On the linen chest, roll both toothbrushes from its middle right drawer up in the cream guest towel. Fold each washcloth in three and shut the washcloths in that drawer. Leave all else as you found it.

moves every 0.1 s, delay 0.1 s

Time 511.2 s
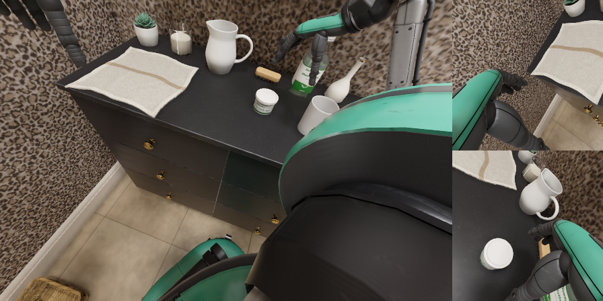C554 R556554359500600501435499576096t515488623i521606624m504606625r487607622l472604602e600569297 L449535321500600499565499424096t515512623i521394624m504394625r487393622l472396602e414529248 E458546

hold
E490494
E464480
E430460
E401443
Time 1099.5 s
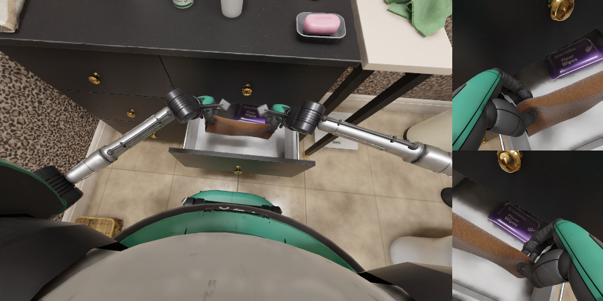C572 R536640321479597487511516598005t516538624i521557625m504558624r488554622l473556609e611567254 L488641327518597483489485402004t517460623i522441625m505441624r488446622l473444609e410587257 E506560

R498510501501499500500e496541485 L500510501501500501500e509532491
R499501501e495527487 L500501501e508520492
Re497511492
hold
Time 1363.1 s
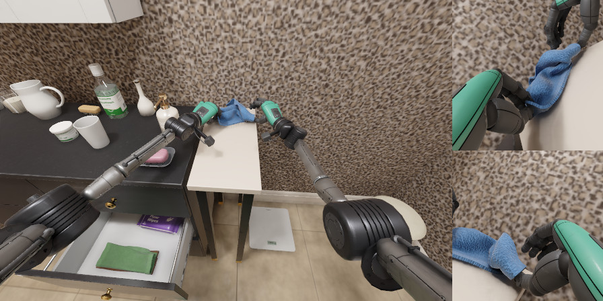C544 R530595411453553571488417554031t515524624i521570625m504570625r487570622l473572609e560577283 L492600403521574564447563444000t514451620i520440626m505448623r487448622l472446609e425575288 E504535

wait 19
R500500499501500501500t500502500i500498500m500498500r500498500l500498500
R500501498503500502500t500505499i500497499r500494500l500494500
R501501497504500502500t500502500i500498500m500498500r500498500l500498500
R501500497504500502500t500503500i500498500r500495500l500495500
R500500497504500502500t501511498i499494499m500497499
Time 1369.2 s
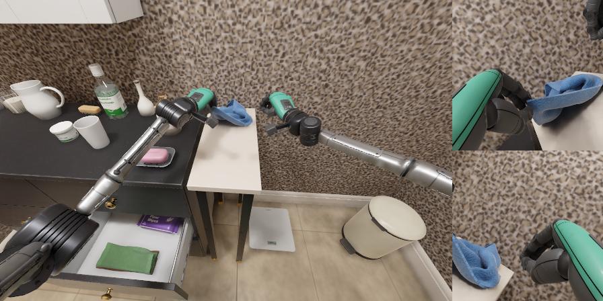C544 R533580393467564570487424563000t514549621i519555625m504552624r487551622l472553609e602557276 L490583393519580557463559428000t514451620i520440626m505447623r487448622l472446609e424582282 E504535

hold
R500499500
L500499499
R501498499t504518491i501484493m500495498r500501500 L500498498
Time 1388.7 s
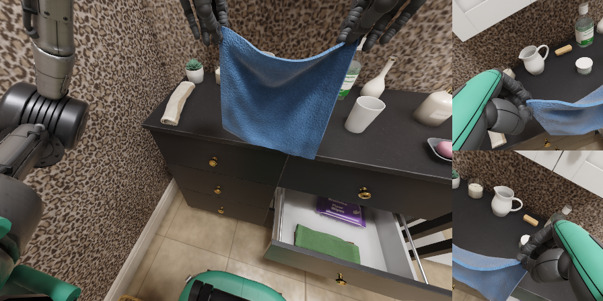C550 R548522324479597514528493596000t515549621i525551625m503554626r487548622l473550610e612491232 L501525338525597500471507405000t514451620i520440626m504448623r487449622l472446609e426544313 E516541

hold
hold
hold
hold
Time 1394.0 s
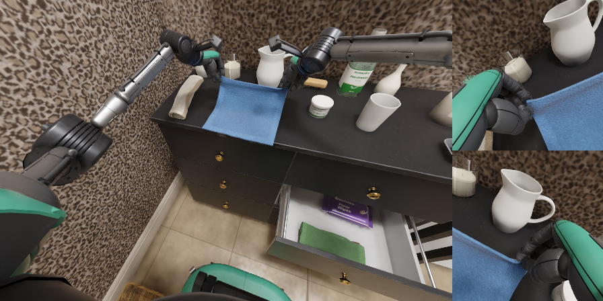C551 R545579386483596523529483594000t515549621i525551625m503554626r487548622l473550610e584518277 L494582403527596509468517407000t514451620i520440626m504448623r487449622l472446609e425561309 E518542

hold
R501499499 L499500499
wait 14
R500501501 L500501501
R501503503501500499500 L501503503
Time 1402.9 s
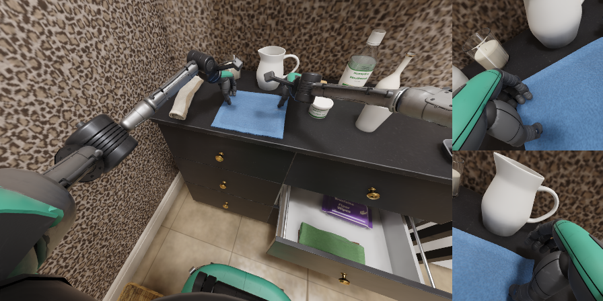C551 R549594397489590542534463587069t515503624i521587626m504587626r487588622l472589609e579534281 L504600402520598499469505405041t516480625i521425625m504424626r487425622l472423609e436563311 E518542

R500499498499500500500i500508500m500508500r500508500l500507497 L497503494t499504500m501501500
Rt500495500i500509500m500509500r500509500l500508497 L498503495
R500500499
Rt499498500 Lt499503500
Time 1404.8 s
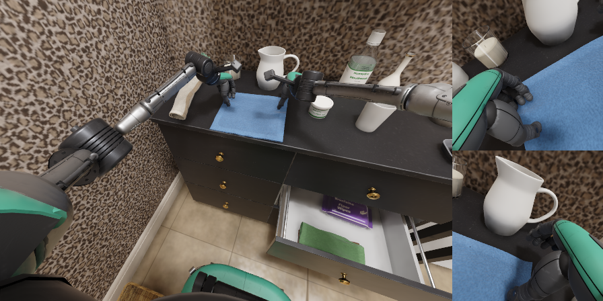C551 R548592395488590541533465588082t515498625i521595626m504595626r487596622l473596607e581532280 L503600400520598499469505405036t515478624i521428625m504426625r487430622l472428609e434564310 E518542

R495498489494498501500t500505500i500497500m500495500r500496500
R495499488493499501500t500506500i500493500m500495500r500493500l500496501 Lm500501500r500502500l501501500
R494500488492499501500t500507500i500491500m500495500r500496500l500495501
R495500489492499501500i500490500m500495500r500493500l500494501 Lt499500500l500501500
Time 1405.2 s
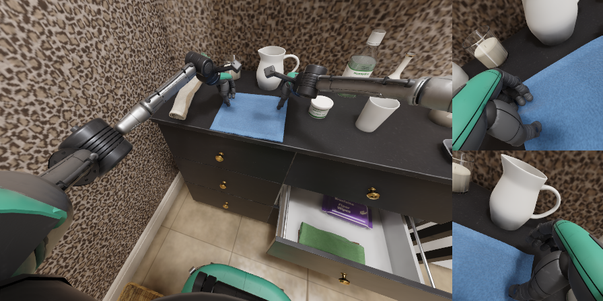C551 R547592391486593533531472591071t515504625i521590626m504589626r487590622l473591609e583529279 L503600400520598499469505405035t515477624i521428625m504428625r487432622l472431609e434564310 E518542

R495502489492499501500t500507500i500497500m500495500l500494500 Lm500501500
R496502491492499501500i500496500m500495500r500492500l500495500e498494501
R497502494492499501500t500507500i500496500m500495500l500496500
R498504497492500501500t500502500m500495500r500495500l500495500
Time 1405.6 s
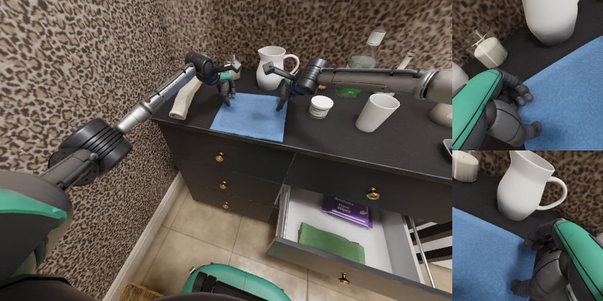C551 R544592385484596522530483594056t515512625i521582626m504583626r487583622l473583609e584527279 L503600400520598499469505405034t515478624i521428625m504429625r487433622l472431609e434564310 E518542

R498509498493500501500t500502500i500495500m500495500r500496500
R499513499494500500500t500504500m500495500r500496500
R500512500496500500500t500505499i500496499m500499499
R500509500t500500499i500499500m500498500
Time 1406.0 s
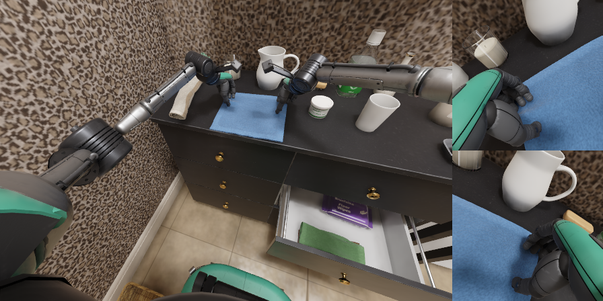C551 R544596384483598512530493595046t515516625i521576626m504577626r487577622l473578609e581528280 L503600400520598499469505405034t515478624i521428625m504429625r487433622l472431609e434564310 E518542

R500504500499500500500t500501500 Lr500501500
hold
R500501501
Rt500502500i500497500m500498500r500497500l499499500
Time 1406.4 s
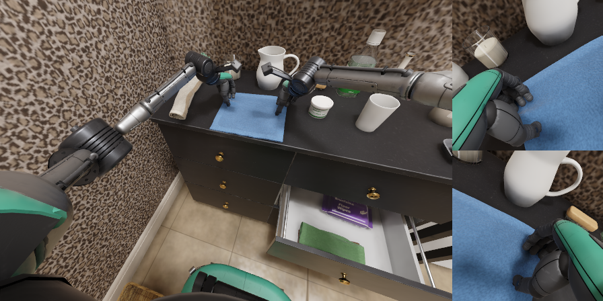C551 R544598384483598510530495595042t515518625i521575626m504575626r487575622l473578609e580530280 L503600400520598499469505405034t515478624i521428625m504429625r487434622l472431609e434564310 E518542

Rt500504499i500497499r500494500l499493500 Lr500499500l500499500
Rt501511498i500493499m500497499r500493500l500492500 Lt500501500m500499500r500496500l500497500
Rt501516497i500491498m500495499 Lr500494500l500495500
Rt501514497 Lt500498500m500501500r500498500l500498500
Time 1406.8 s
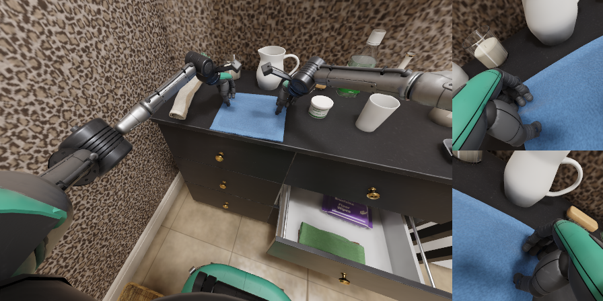C551 R544598384483598510530495595035t515523624i521571625m504573625r487570622l472572609e580530280 L503600400520598499469505405034t515478624i521428625m504429625r487433622l472430609e434564310 E518542

Rt501514496i500492498m500494499r500497500l500497500 Lm500500501r500502500l500502500
Rt501510497i500493499m500495499r500496500l500496500 Lt500490498i500504499m500502500
Rt500508498i500494499m500495499r500496500l500496500 Lt501480495i500510498m500505499r500503500
Rt498489504i500504502m500499501r500499500l500499500 Lt502471490i500515496m500508497l500502500
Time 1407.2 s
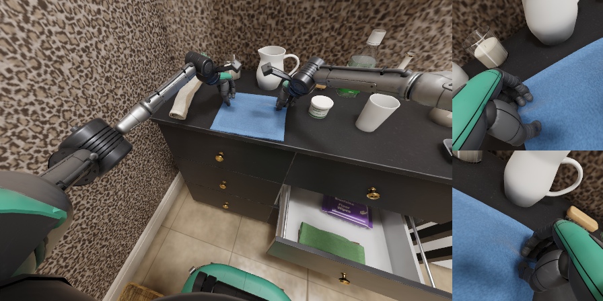C551 R544598384483598510530495595009t517540620i521561623m504567624r487566622l473568609e580530280 L503600400520598499469505405031t516475624i521429625m504429625r487432622l472430609e434564310 E518542

Rt498490504i500505502m500502501r500497500l500497500 L499502500500500500500t502477491i500513497m500508498r500503500l500503500
Rt500502500i500498500m500499500r500497500 Lt502486495i500509498m500507499r500504500l500504500
Rt502519493i500489497m500495499l500497500 Li500509498r500504500l501504500
R500500500501500500500t503525490i499486495m500493498r500498500 L500501499500500500500t501487494i499510497m500505499r500504500l501504500
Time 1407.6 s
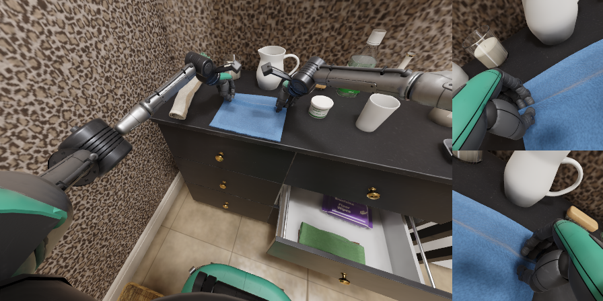C551 R544598384483598510530495595015t515534623i521563625m504566624r487563622l473564609e580530280 L503600400520598499469505405003t517455619i521439623m504437623r488435622l472433610e434565310 E518542

Ri499489496m500494498r500498500l500498500 Lt501486494i499512497m500506499r500504500l500504500
Rt502518492m500495499r500497500l500497500
Ri500487496 L499501500500500499500t502485493i500513496r500503500l500502500
R500500500501500499500t503518492m500496499r500498500l500498500 L499501500501500499500t502484492i500515495m501506498r500503500l500503500
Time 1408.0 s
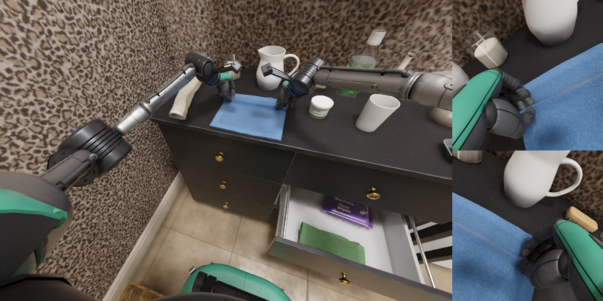C551 R544598384483598511530494595001t516544621i520560624m504559623r487560622l473562609e580530280 L503600399520598499469506405001t516455620i520439624m504440624r488439621l472438610e433565310 E518542

Rt503519491i500485495m500496498r500498500l500498500 Lt502483492r500503500
Rm500495499r500498500l500498500
Ri499484495r500498500l500498500
Rt502519491r500498500 Lm500506498r500501500l500501500
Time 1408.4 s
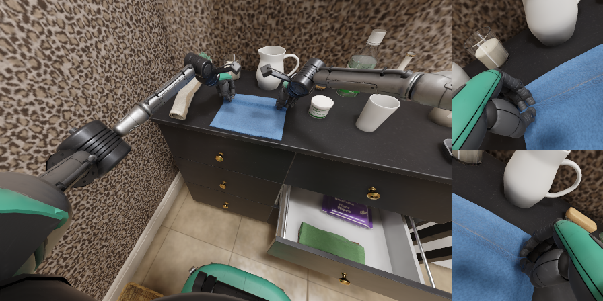C551 R544598384484598512530493595000t516544621i522559625m504558624r487557622l473558609e581530280 L502600400521598501469507405000t517455620i521439625m505441624r488443621l472441610e433565310 E518542

Rt503520490i498484494m500494498r500498500l500498500 Li499516495
Rt503521490i498484494r500498500 Lt501482492r500501500
Ri499483494l500498500 Lm500506498r500501500
Lt501481491i499517494m500507498r500502500l500501500
Rt503522489i499482493m501494497r500499500 Ll500502500
Rm501493497r500498500l500499500 Lt502480490m500508497r500502500
R500499499499500500500 L500500499499500501500i498518493
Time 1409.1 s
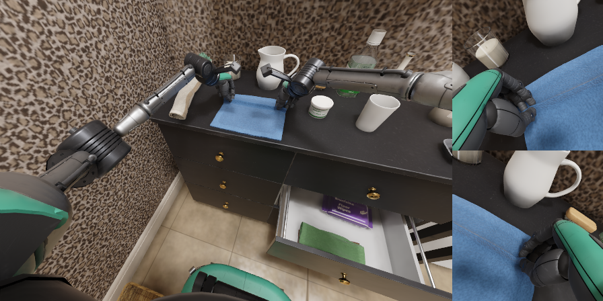C551 R544598384484598512530493595000t515545621i522558626m504557624r487554622l473556609e581530280 L502600400521598501469507405000t517455621i522439626m504442625r488444622l472443610e433565310 E518542

R500494499498500501500 L500496499498500501500
R500488499498501501500 L500490499497500501500r500501500
R501482499497501501500 L499482499497500500500
R500476497497500501500e501487499 L498476497497500501500
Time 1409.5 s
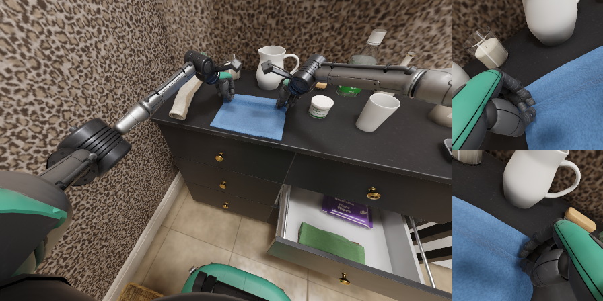C551 R544596383483598510530495595000t515545621i521558626m504557624r487552622l473555609e581529280 L502598399519598498468504405000t516455621i520439626m504442625r488446622l472444609e433564310 E518542

R499472495497500502500e504485497 L497472493497499501500l500501500
R498470492497500502500e506484496 L497470490497499500500
R497471489e508483494 L496471486497500500500e489490502
R496470487498500501500 L494471484
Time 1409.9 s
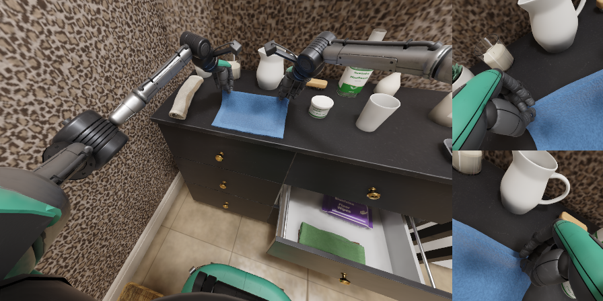C551 R543585381481598506531500595000t515545621i521558626m504557624r487552622l473555609e582523279 L501588396519598494469500405000t516455621i520439625m504442625r488446622l472444610e432560312 E518542

R495471486498500501500 L494472483498500500500
R495471486498500502500 L494472483497500500500
R495473485498500502500 L494472483497500500500
R495474485497500501500 L494473482497500501500
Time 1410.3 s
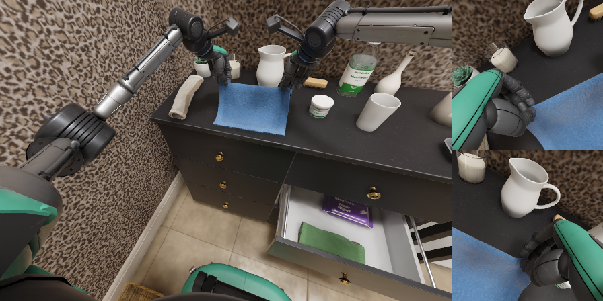C551 R541572376480598504531503595000t515545621i521558626m504557624r487552622l473555609e586516275 L499576389519598491469497405000t516455621i520439625m504442625r488446622l472445609e427556312 E518542

R495474484497500501500e505484493 L495474482497500501500
R494474483497500501500e504483491 L494474482497500501500
R494475482497500501500 L494474481
R494476481497500501500 L494476480497501501500t502479490
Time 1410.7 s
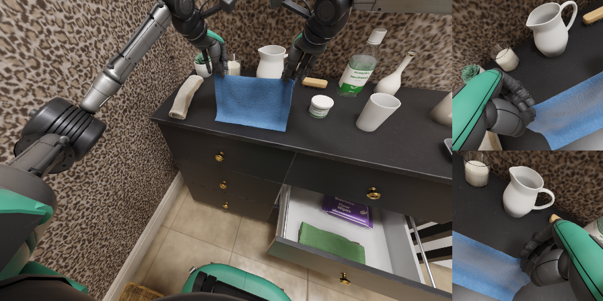C551 R539562369478598501531506595000t515545621i521558626m504557624r487552622l473555609e589509272 L497565382518598488470494405000t516455621i520439625m504442625r488446622l472445609e424553312 E518542

R493475480497500501500 L494475480
R493477480 L494476480497500500500
R494480482498500501500 L494480482497500501500i500519493m500508497r500501500
R494483484498500501500 L495483485
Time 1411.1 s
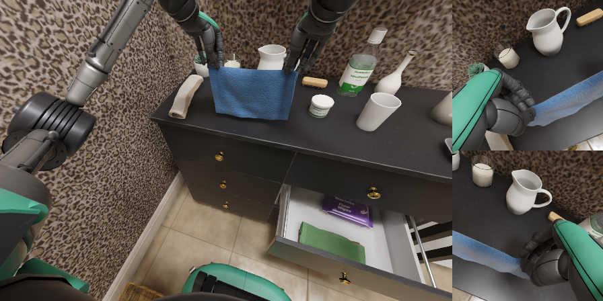C551 R536552360477597497531510595000t515545621i521558626m504557624r487552622l473555609e591504268 L494555374517597485469491405000t516455621i520438626m504442625r488446622l472445609e422550312 E518542

R496488488 L496487488
R497492492498500500500 L497492492498500500500m501508496
R498496496 Lt502478489l500501500
L500499499
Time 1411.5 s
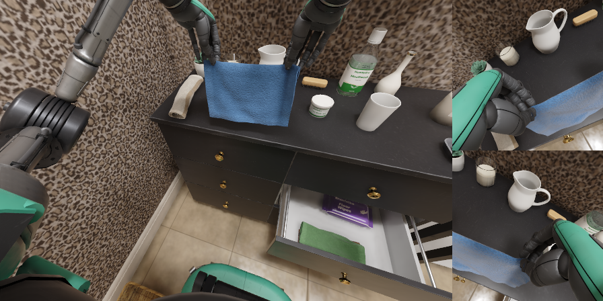C551 R535547355477597495531512594000t515545621i521558626m504557624r487552622l473555609e592501266 L492549368516597483469488406000t517455622i521439626m503442625r488447622l472445609e421548312 E518542

hold
hold
hold
hold
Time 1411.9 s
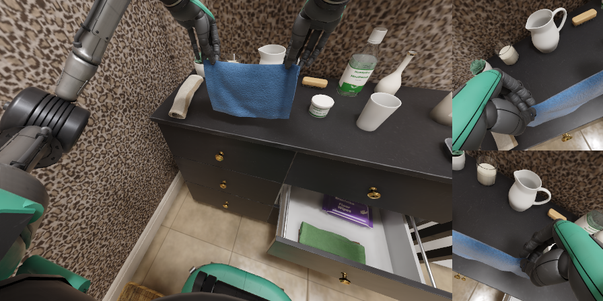C551 R535546355477597495531512594000t515545621i521558626m504557624r487552622l473555609e592501266 L492549368516597482469487406000t517455622i521439626m504442625r488447622l472446609e421548312 E518542

B500498500
B500492500
B500482500
B499470500
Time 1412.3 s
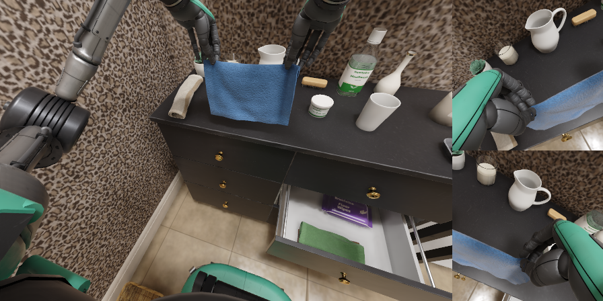C551 R535546355477597495531513594000t515545621i521558626m504557624r487552622l473555609e593501266 L492549368517597482469487406000t517455622i521439626m504442625r488447622l472446609e422548312 E518542

B499460500
L505498498 B499452500
B499446500
B498440500
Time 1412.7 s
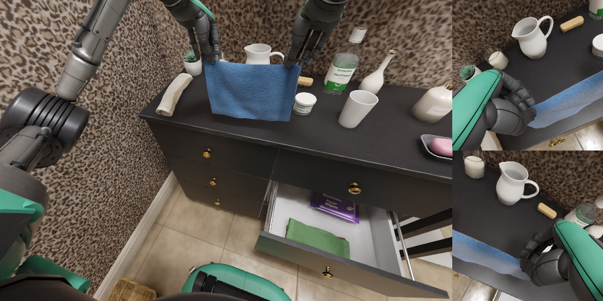C551 R535546355477597495531512594000t515545621i521558626m504557624r487552622l473555609e592501266 L492549368516597482469488406000t517455622i521439626m504442625r488447622l472446609e421548312 E518542

B498436500
B498435500
B499435500
B499437500
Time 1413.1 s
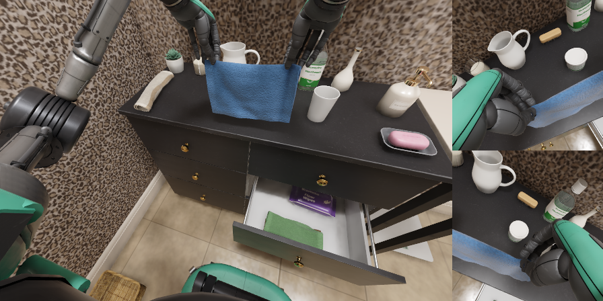C551 R534546355477597495531512594000t515545621i521558626m504557624r487552622l473555609e592501266 L492549368516597482469487406000t517455622i521439626m504442625r488447622l472446609e421548312 E518542

B499441500
B498447500
B499455500
B499464500
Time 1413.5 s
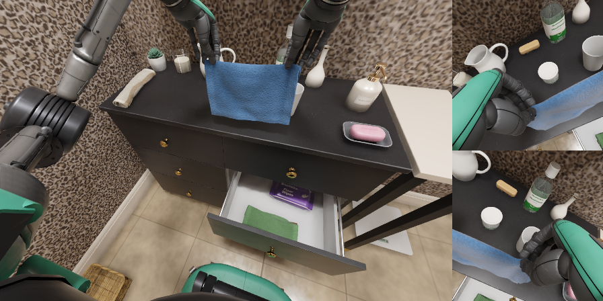C551 R534546355477597495531513594000t515545621i521558626m504557624r487552622l473555609e591501266 L492549368516597482469487406000t517455622i521439626m504442625r488447622l472446609e420548312 E518542

B499474500
B499484500
hold
hold
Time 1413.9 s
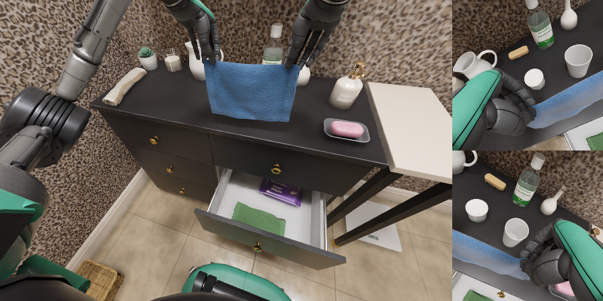C551 R534546355476597495531513594000t515545621i521558626m504557624r487552622l473555609e591501266 L492549368516597482469487406000t517455622i521439626m504442625r488447622l472446609e420548312 E518542

hold
hold
hold
hold
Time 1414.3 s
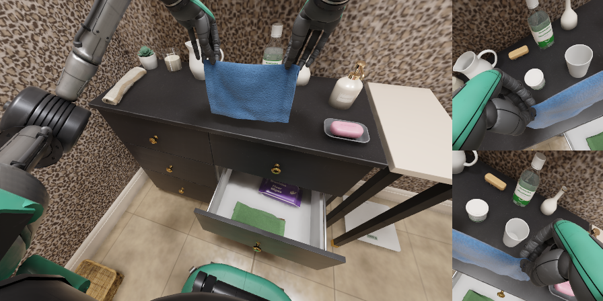C551 R534546355477597495531513594000t515545621i521558626m504557624r487552622l473555609e592501266 L492549368516597482469487406000t517455622i521439626m504442625r488447622l472446609e421548312 E518542

E492512
E477535
E460560
E453571
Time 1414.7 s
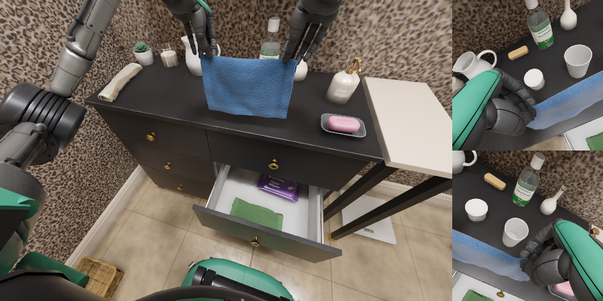C553 R531546356477597494528513595000t515545621i521558626m504557624r487552622l473555609e591501269 L488548368517597482472487405000t517455622i521439626m504442625r488447622l472446609e419547310 E516544

E461559
hold
hold
hold
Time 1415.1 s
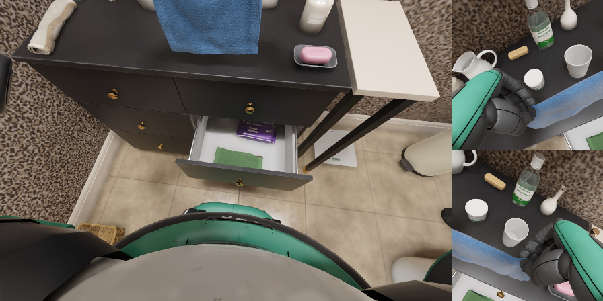C568 R510542363478597490512513598000t515545621i521558626m504557624r487552622l473555609e584497287 L466544368519597485488487402000t517455622i521439626m504442625r488447622l472446609e407544300 E507559

hold
hold
hold
R500500499 L500500499
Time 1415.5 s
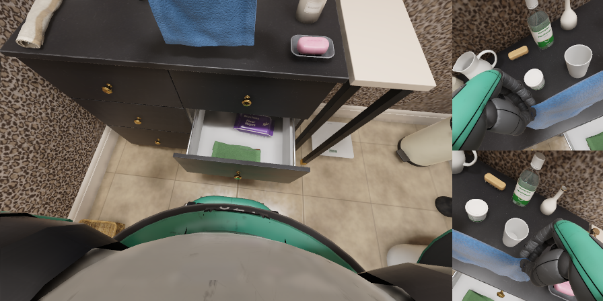C569 R509542364478597490511513599000t515545621i521558626m504557624r487552622l473555609e583497288 L465544368520597486489487401000t517455622i521439626m504442625r488447622l472446609e406543299 E506560

R502500494 L503500494
R505500487 L506500488501500500500
R509500479501500500500 L509500480
R512500474502500500500 L512500474501500500500
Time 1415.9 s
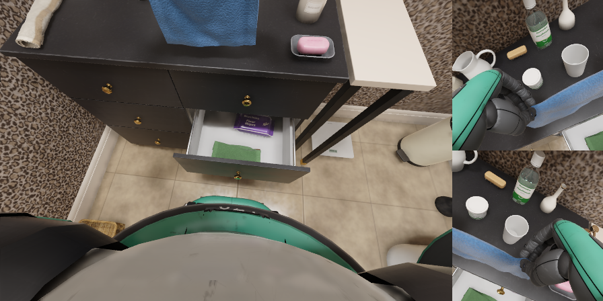C569 R510542360478597490511512599000t515545621i521558626m504557624r487552622l473555609e585496287 L466545365520597486489488401000t517455622i521439626m504442625r488447622l472446609e406544298 E506560

R514502469 L515501469502500500500
R515504467501499500500e526497481 L517504468502500500500
R515505468502499500500 L517506469502500500500
R514506471 L516506472
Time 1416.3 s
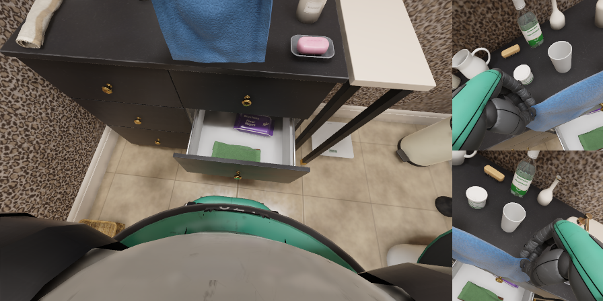C569 R516543348478597494511509599000t515545621i521558626m504557624r487552622l473555609e596495281 L472546353520597489489491401000t517455622i521439626m504442625r488447622l472446609e403547295 E506560

R514509475501500500500 L515508476501500500500
R514513479501500500500 L515511479501500499500
R514519480 L515518481501500499500
R514524481 L515524482501500500500
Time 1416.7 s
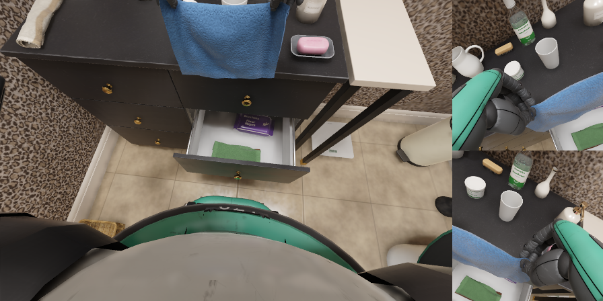C569 R522548338478598497511506599000t515545621i521558626m504557624r487552622l473555609e605497273 L479550343520598492490494401000t517455622i521438626m504442625r488447622l472446609e402550294 E506560

R514530482500500499500e517511488 L515530483
R514534484501500499500e514512490 L514534484501501500500
R512536486e513514492 L512536487
R510537489e511515495 L510537490501500500500
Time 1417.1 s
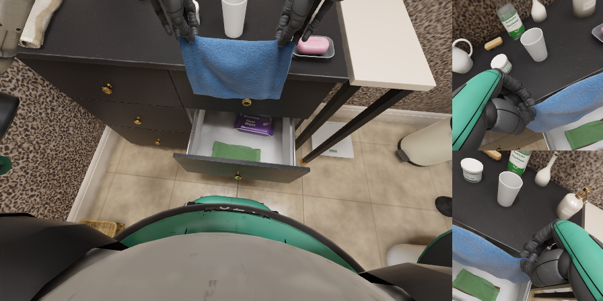C569 R528561331479598498511505599000t515545621i521558626m504557624r487552622l473555609e612502269 L484563336520598493489495401000t517455622i521438626m504442625r488447622l472446609e401555290 E506560

R508537492500500500500e506515499 L508537494
R506536496e505513501 L506535496
R505535498 L504534498
R504534498 L503533499
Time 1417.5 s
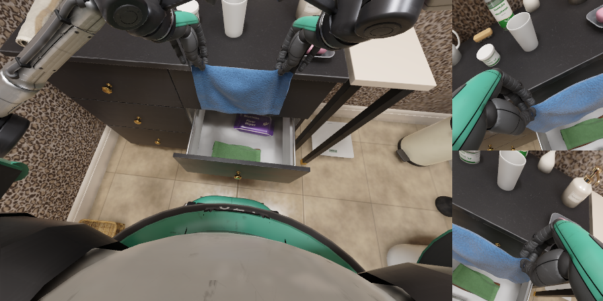C569 R531576329479598498511504599000t515545621i521558626m504557624r487552622l473555609e615508268 L488578333520598493489495401000t517455622i521438626m504442625r488447622l472446609e400561286 E506560

R503534498 L503534500
R503534499 L503534500
R503535499e498514507 L503535500
R503535499500500499500e497513507 L503535500e498507491
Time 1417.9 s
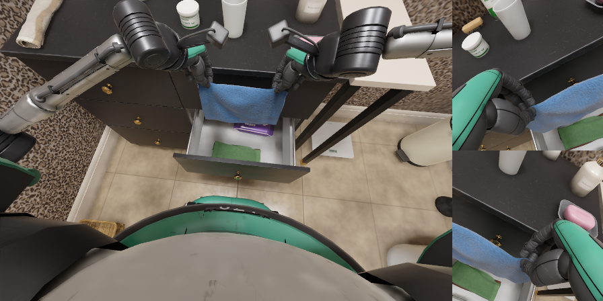C569 R532590328478598498511505599000t515545621i521558626m504557624r487552622l473555609e615515270 L489592333520598493489495401000t517455622i521438626m504442625r488447622l472446609e399565281 E506560

R503535499e498515507 L502536500
R503535499e497514507 L501535500500500500500
R503538498499500500500 L501537499
R502536499 L501535500
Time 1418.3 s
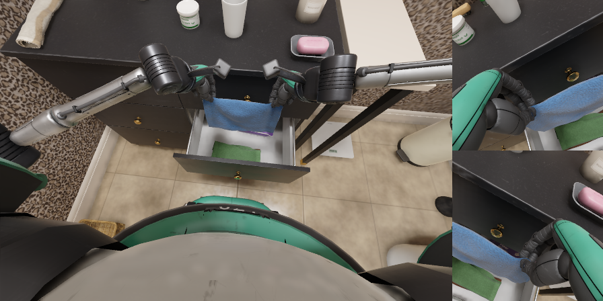C569 R534605328479598497511505599000t515545621i521558626m504557624r487552622l473555609e614521273 L490608333520598493489495401000t517455622i521438626m504442625r488447622l472446609e399569278 E506560

R501533500 L501534499
R501529499e499525501 L501529500500500500500
R501522499 L500522500
R501515499 L500515500
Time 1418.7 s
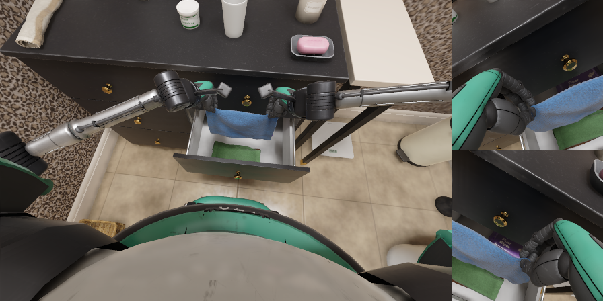C569 R534619328479598496511506599000t515545621i521558626m504557624r487552622l473555609e612529276 L490621333520598492489494401000t517455622i521438626m504442625r488447622l472446609e400573274 E506560

R500507500 L500508499
hold
R500500500
L500499500
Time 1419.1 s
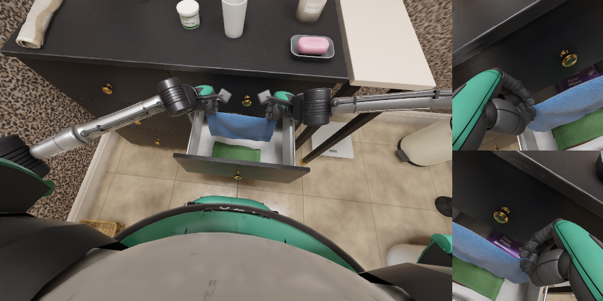C569 R534621328479598497511505599000t515545621i521558626m504557624r487552622l473555609e612533276 L490624333520598493489495401000t517455622i521438626m504442625r488447622l472446609e401574273 E506560

L500500500
R499506499e507525491 L500505500e503512496
R498515499499499500500e512555481 L500514500499500500500e507529490
R500525498e512572476 L500524499e509543486
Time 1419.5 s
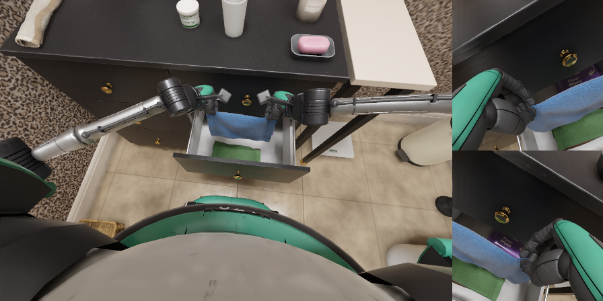C569 R534622328479598497511506599000t515545621i521558626m504557624r487552622l473555609e613535274 L490624332520598493489495401000t517455622i521438626m504442625r488447622l472446609e401574272 E506560

R500527499e508572476 L500527500e510546484
R500527499e503568478 L500527500e511545484
R500522500e500561480 L500521500e512542486
R499514500501500500500e499555483 L500514500e512540489
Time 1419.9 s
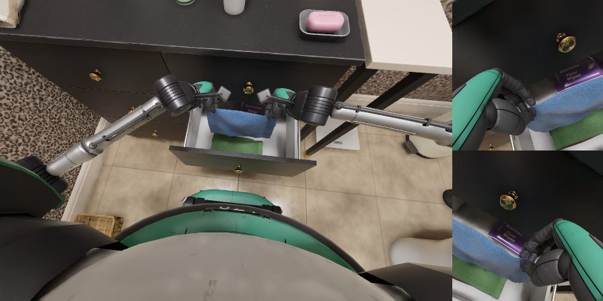C572 R533622323479598496511507599000t515545621i521558626m504557624r487552622l473555609e615553260 L490625327520598492489494401000t517455622i521438626m504442625r488447622l472446609e405581261 E506560

Re497543484 L500504500e512530490
R499499501 Le508515493
R499497501502500500500 L500497500501500500500i499520493
hold
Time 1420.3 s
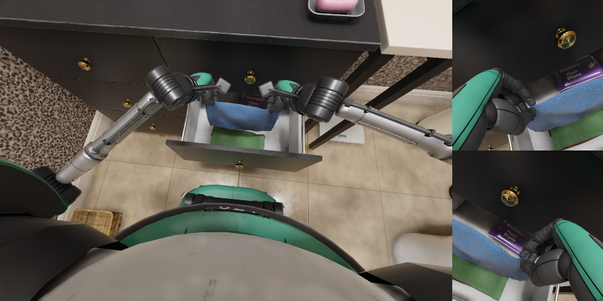C574 R533617320479598497511506599000t515545621i521558626m504557624r487552622l473555609e614564251 L489620325520598492489494401000t517455622i521438626m504442625r488447622l472446609e408587254 E506560

R500501499
Lm501509496r500501500
hold
hold
